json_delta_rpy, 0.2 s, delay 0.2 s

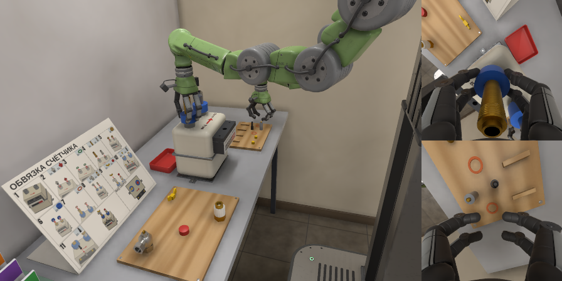R 455 -481 745, 0 0 -100, 94 -34 0, 33, tips 18 -25 130, 18 24 131, -18 24 130, -18 -24 131. L 612 -11 945, 0 2 -100, 77 -64 -1, 40, tips 19 28 146, 18 -28 146, -18 -28 145, -18 29 146. Base. Camera 147 891 1370, 35 -81 -46, -93 -36 -7

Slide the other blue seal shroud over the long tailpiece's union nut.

{"left": {"position": {"x": -0.3, "y": 0.0, "z": -0.8}, "grip": 0.20, "ring": {"ring_x": 0.0, "ring_y": 0.0, "ring_z": -1.0}}}
